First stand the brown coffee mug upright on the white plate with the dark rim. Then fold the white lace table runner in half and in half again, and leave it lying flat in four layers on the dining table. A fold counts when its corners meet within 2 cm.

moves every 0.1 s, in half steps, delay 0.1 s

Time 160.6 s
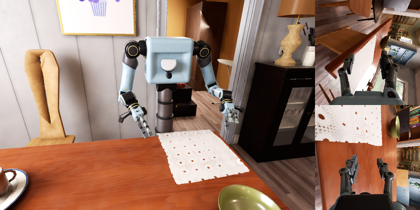C523 R488612430551556435510421440055e441604537 L602613452487547412508413452072e614595579

R466514590473502496522 L477522582493496495508
R478538570478498496500 L477542564494498497500
R489562548484496495514 L478562545494498497507
R499576528490494494500 L483572527
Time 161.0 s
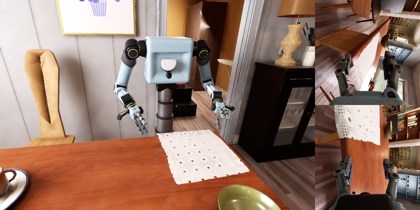C523 R483615445552544427508412453081e428596562 L597618467490542410507410457084e608589597

R502574517492494493505 L485568519497500499500
R503556510494494497500 L489550513
R501534506 L493532508498500501500
R502514504497498499500 L497514504
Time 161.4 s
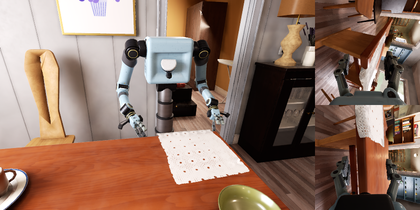C523 R483631449556537426507409460092e431595568 L594632471492540409507409460090e595591601

L499506503500500500504
L500498500
hold
L500498500500502500497
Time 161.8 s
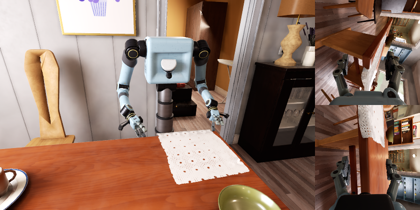C523 R483632450557536426506408460092e432595568 L594633472492539408507409460094e594591601

L500500500
L500500500500500500500
hold
hold
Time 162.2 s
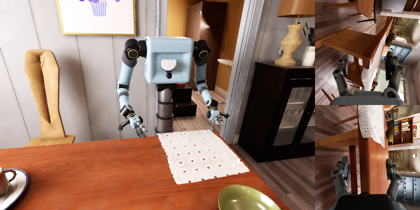C523 R483632450557536426507408460092e432595568 L594633471491539408507409460092e594591601

hold
hold
R500500500 L500500500
R502500499
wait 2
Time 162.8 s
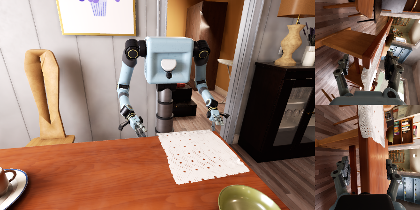C523 R483632450557536426506408460092e432595568 L594633471491539408507409460091e594591601

hold
R497496513500500500470
R495490525500500500460
R493484535500500500460
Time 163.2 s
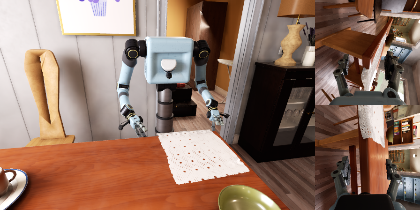C523 R483632450557536426507408460091e432595568 L594633471491539409507409460091e594591601

R493482535504502495460
R494488523526516468461
R498494510547530439500
R500498500558538425500
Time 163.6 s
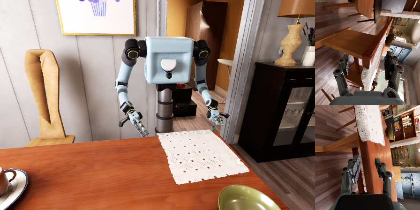C523 R482629457557537427490415449035e428591574 L594633471491539408507409460091e594591601

R502500499562540420500
R500500500562540420500
R500500500562540420500
R500500500561540423500
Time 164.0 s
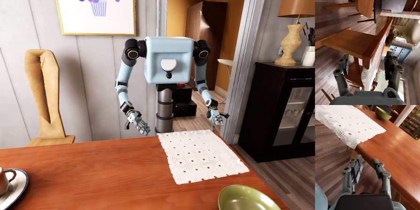C523 R482629457557536426435465432031e428591574 L594633471491539408507409460091e594591601

R500498500561540423500
R500498500562540420500
R500500500562540420500
R500500500562540420500
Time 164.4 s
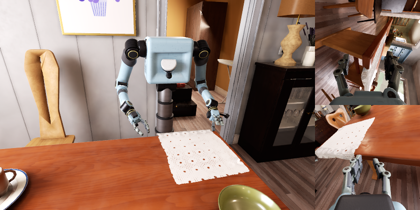C523 R482629457557536426418536455031e428591574 L594633471491539408507409460091e594591601

R500500500561540421500
R500500500561540421500
R500500500562540420500
R500498500562540420500
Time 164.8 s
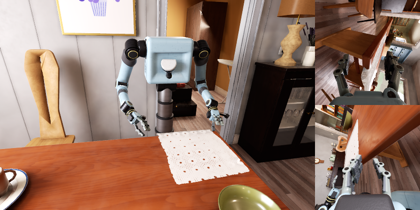C523 R482629457557536426450586503031e429591574 L594633471491539408507409460091e594591601

R502500499559536427519 L499500498500500500503
R511506494540524455500 L491500496503500501503
R522512486520510483540 L478500491505500502494
R545518479512500498540 L459502481507500501500
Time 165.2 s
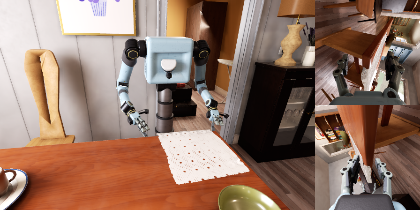C523 R483630456557538427493591541049e430591574 L593633471491540409507409459094e593592601

R564522476512494501500 L441502474510502502490
R572514478511492499500 L438500471511504503500
R570504486508490498500 L445498477509506504500
R554500492505492497500 L459496483506506503500
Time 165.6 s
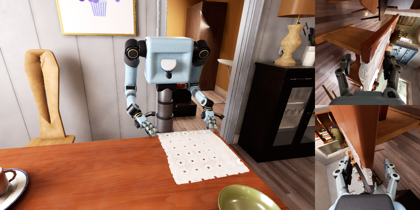C523 R494633452558542431492588547083e447598569 L583634466490546412507412454084e577596595

R534500496504494498500 L474498489505504504500
R515498499
hold
hold
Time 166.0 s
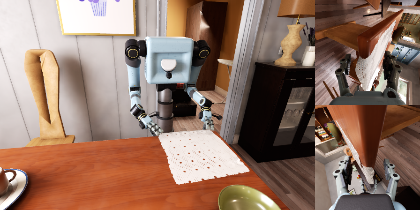C523 R502633450562544434492586550083e456600567 L577633464487548413508414450084e570598591

hold
hold
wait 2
R497500499
hold
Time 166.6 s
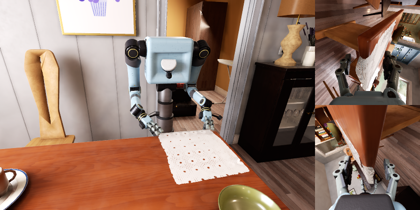C523 R502633451562544434492586549083e455600566 L577633464487548413508414451084e571598591

hold
hold
R499498489 L498498492
R498494479 L496498484
R498492479 L498496483
